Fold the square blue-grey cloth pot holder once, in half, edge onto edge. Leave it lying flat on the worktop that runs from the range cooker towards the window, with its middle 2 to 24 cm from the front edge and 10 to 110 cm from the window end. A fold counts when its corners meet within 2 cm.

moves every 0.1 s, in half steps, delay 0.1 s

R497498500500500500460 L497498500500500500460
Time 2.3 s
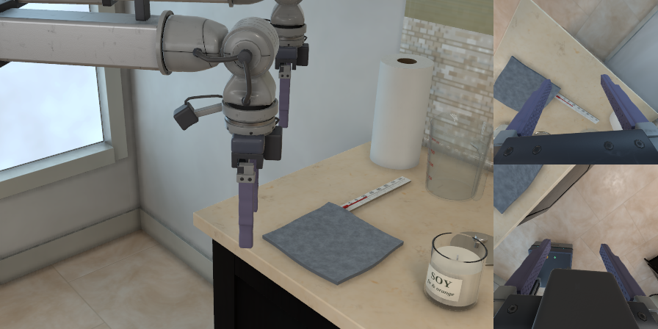C527 R500611425500600500491500400080e475548429 L517611524500600500509500600080e492548526

R500498513500494500460 L504498495500514500460
R505498532498486499460 L510498488501538498460
R508498548498480499500 L515498481500558497500
R510498557498478499460 L518498478500570497500
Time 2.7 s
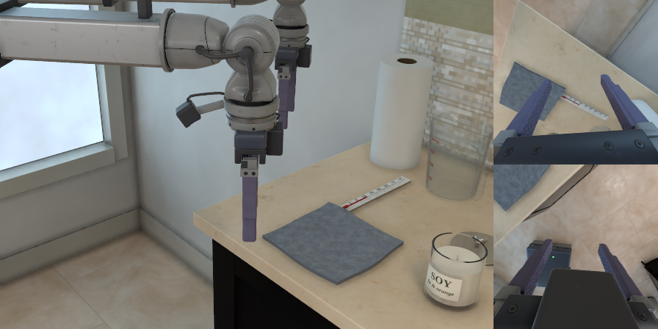C527 R501611432500600499502499400061e475548435 L520611521501600500539500592080e494548524

R512498561498474499500 L520498475501576496500
R512498567497472500500 L521498471501582496500
R510498570497470500500 L521498471501588496462
R510498573497470497500 L523498472501590496500
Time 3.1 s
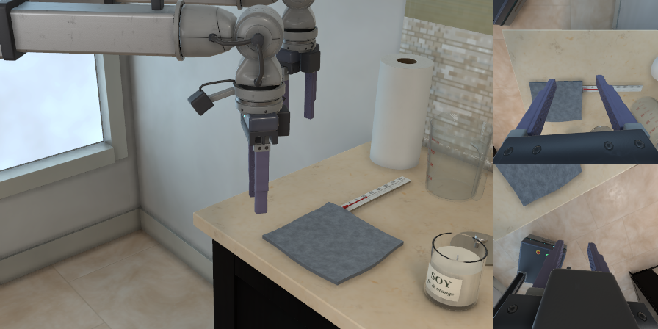C527 R504611447501600497524497403034e478548448 L525611515504600499586497551051e497548519

R512496574497468497500 L524496471501592496500
R513496575498468499500 L524496471501592496500
R513496573498470499500 L524496471503592497500
R513498570498470499500 L524498471503590497500
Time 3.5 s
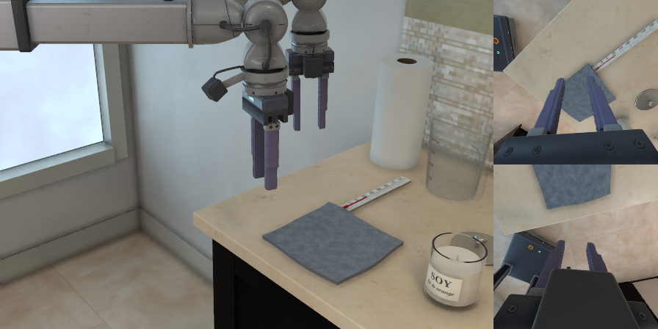C527 R507611461503600496543495410034e480548462 L530611509505600498600495494035e502548515

R511498569498470499500 L523498472500586497500
R511498563498474499500 L520498475500580497500
R508496556498476499500 L518496478501572496500
R508496550498478499500 L515496479500562497500
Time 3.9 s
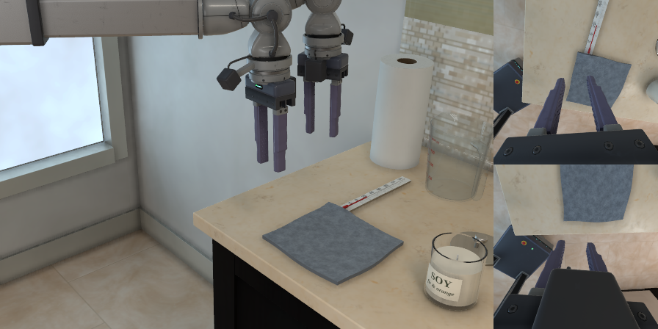C527 R510611475504600495560493420034e482548475 L535611504505600495579493439035e507548511

R505496535498486499500 L510496485500544497500
R500498516
L498498499500504500500
hold
